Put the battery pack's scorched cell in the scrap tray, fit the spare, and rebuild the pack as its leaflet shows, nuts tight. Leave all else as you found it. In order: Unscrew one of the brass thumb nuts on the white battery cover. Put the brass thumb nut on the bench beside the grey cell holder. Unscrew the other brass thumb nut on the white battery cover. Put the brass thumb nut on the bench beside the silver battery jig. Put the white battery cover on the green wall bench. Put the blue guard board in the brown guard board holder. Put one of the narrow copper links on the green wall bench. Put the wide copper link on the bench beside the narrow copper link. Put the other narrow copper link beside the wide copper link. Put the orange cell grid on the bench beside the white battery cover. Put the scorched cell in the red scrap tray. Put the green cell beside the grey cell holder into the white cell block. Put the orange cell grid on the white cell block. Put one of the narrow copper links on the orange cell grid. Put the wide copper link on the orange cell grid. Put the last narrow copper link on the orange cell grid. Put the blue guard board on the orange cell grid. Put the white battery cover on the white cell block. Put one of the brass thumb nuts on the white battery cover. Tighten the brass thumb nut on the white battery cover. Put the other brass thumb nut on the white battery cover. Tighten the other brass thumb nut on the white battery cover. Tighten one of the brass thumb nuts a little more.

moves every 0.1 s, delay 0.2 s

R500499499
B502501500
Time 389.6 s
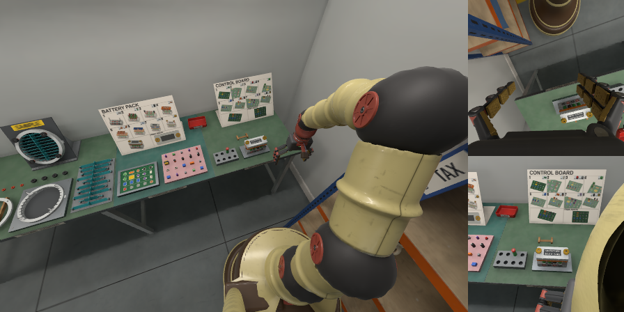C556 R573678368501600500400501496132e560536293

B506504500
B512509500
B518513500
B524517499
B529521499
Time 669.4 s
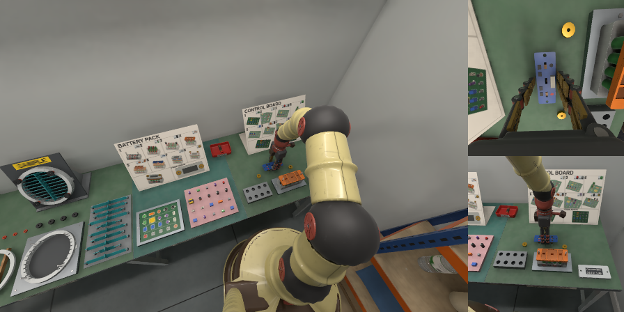C556 R564726390500600500532500405052e559575324

hold
R500498499501500500487
hold
R500498499500500500500
hold
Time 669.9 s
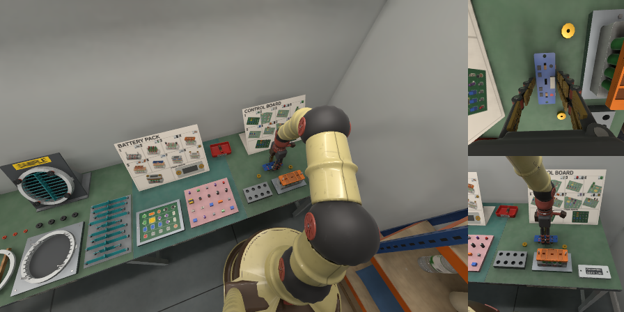C556 R564726390500600501532501405052e559575323

hold
hold
hold
R500499498500500500493
hold
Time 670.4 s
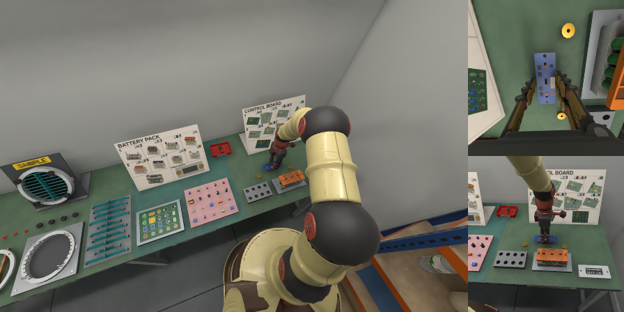C556 R564725390500600501532500405043e559575324

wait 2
R500498499
R500497499
R500495499
R500494499
R501493499
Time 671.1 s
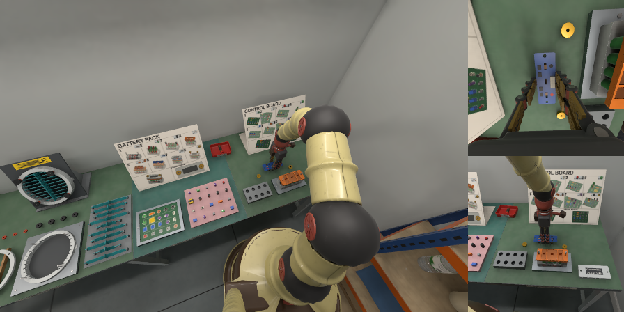C556 R564725390500600501532500405043e559575324

R501492499
R501491499
R500491499
R500493499
hold
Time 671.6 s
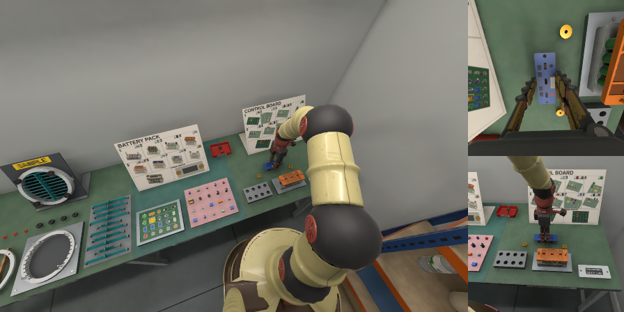C556 R565722390500600501532500405043e559573322

R500498499
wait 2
R500492499
R500486499
R501481499
R501481498
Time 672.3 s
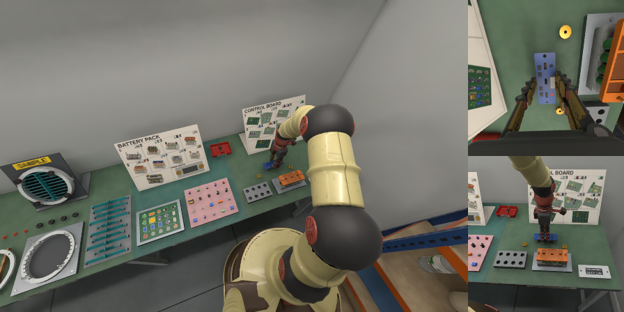C556 R564720390500600501532501405043e558571320

R503479496
R504477493
R507474490
R508475487
R513477483
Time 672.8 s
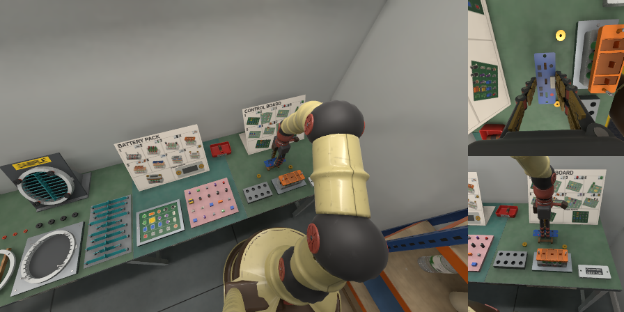C556 R566710388500600501532501405043e559564314

R517480478
R520483474
R520486473500501500500
R519490473
R517493475
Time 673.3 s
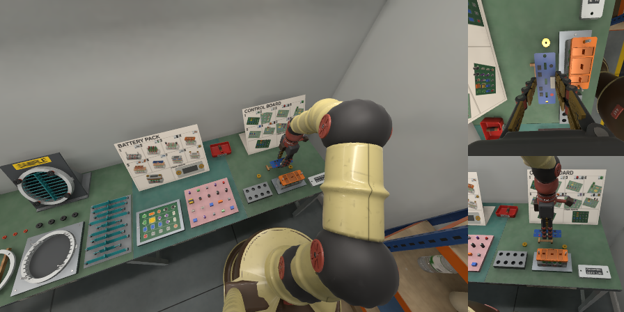C556 R573700378500600501532501405043e562556304

R515496477
R515498479
R513500481
R512501481
R509502485
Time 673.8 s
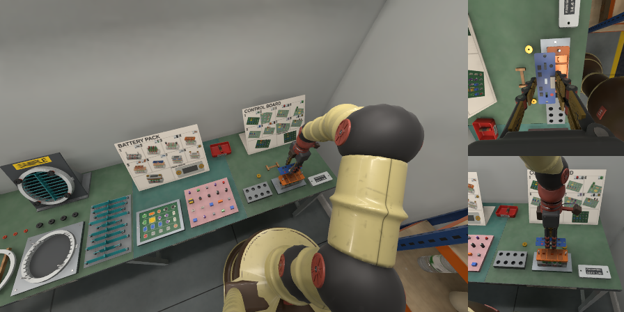C556 R582698367500600501531501405043e564553297

R506503489
R502505494
R500504497
R500503499
R500502499
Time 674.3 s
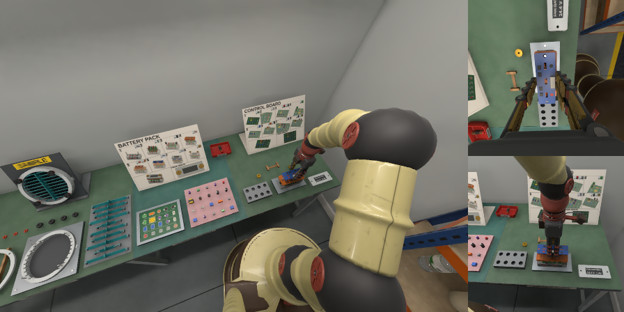C556 R585700362500600501531501405043e565553296

R500501499
R500500499
hold
hold
hold
